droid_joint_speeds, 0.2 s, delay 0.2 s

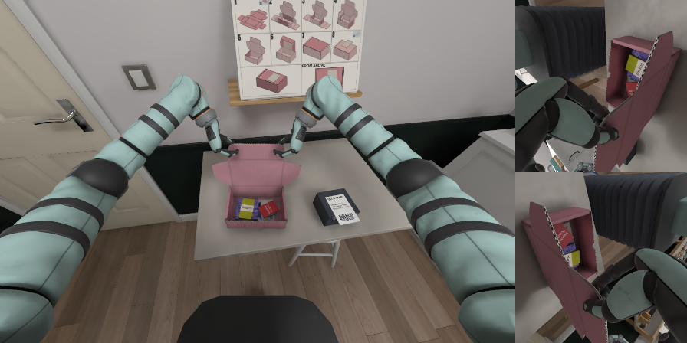R joints 73 33 -39 65 142 -122 -116, 559 -67 1021, 32 67 -67, -91 1 -42, 5, tips 13 28 104, 18 46 106, 4 45 105. L joints 73 33 -38 63 144 -125 -116, 561 77 1020, 30 -67 -67, 91 -1 41, 3, tips 13 -29 105, 18 -46 107, 4 -44 106. Torso joints 266. Base. Head 0 42. Camera 130 0 1392, 67 0 -74, 0 -100 0

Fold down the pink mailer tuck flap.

[0.00, 0.00, 0.00, 0.01, 0.00, 0.00, 0.00, 1.00, 0.018, 0.121, -0.053, -0.009, -0.078, -0.042, 0.000, -0.036, -0.025, 0.00, 0.00, 0.00, 0.01, 0.00, 0.00, 0.00, 1.00, 0.007, -0.034, -0.027, -0.006, 0.028, -0.019, 0.000, 0.015, -0.009, 0.000, 0.000, 0.000, 0.00, 0.00, 0.00]
